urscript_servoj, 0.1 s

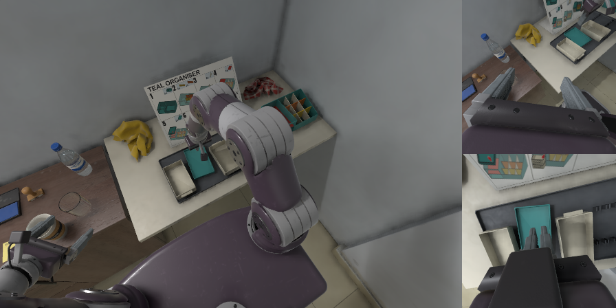R joints -2 41 57 56 -10 10 14, 527 -175 103, 27 -2 -96, -3 -100 1, 10. L joints 54 12 38 129 92 51 -19, 335 273 304, 66 -42 -63, -69 -67 -27, 94. Torso joints 880. Base. Head -30 59. Camera 1 -33 920, 44 -26 -86, -50 -87 0
servoj([-0.0426, 0.7111, 1.0025, 0.9775, -0.1758, 0.1757, 0.2364]) # right
rq_move(227) # right
servoj([0.9503, 0.2121, 0.6558, 2.2490, 1.6021, 0.8919, -0.3268]) # left
rq_move(0) # left
set_torso([0.880])
set_base([0.000, 0.000, 0.0000])
set_head([-0.5237, 1.0305])

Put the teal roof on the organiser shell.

servoj([-0.1530, 0.7415, 1.0328, 0.9147, -0.2357, 0.2180, 0.4656]) # right
servoj([0.9505, 0.2128, 0.6557, 2.2487, 1.6011, 0.8926, -0.3265]) # left
set_base([0.000, 0.000, -0.0003])
